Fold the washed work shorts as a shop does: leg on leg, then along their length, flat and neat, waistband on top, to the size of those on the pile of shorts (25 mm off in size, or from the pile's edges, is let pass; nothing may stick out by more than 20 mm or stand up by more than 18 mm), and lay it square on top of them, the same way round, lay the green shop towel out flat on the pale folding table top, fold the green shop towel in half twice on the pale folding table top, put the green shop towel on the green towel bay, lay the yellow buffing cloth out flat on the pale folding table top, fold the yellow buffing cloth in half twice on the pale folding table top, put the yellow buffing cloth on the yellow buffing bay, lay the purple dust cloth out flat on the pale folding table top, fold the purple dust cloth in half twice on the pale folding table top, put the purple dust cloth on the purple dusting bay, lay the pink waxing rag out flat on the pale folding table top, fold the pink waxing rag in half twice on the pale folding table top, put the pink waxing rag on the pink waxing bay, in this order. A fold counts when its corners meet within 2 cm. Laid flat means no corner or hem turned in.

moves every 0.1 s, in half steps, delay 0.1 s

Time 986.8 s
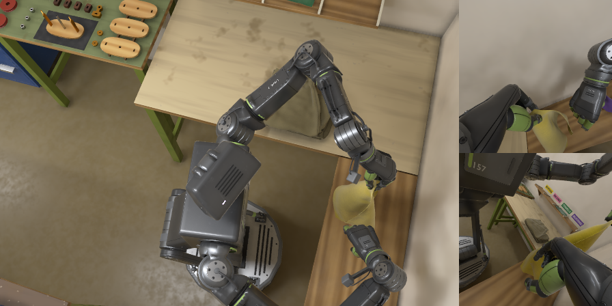C569 R570832303496599513469486594024t515519624i515574625m506543574r490541564l479539559e531814229 L580788333496598479402500519000t514458624i518448626m506455563r490457556l478458551e541762421

hold
L498498498
R496498498
R496494494500502502500 L498498498
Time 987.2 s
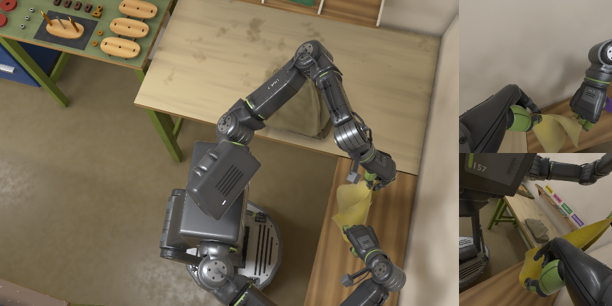C569 R570832303496599513469486594024t515519624i515574625m506543574r490540566l479539559e531814229 L580788333496598479402500519000t514458624i518448626m506455563r490457556l478458551e541762420

R495486484498506504500
R495478476498508506500 L496498500
R495472468498512508500
R496474464498514510500
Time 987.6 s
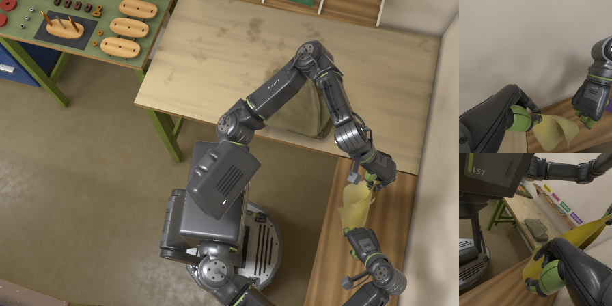C569 R569830300494599513473486595024t515519624i515574625m506543574r490541566l479539559e530813227 L581788333496598479402500519000t514458624i518448626m506455563r490457556l478458551e541762420

R496486466503520516500 L496498498
R497500472505526520500 L498498496
R499508472505528522500 L498496492
R501510474505528522500 L496496490
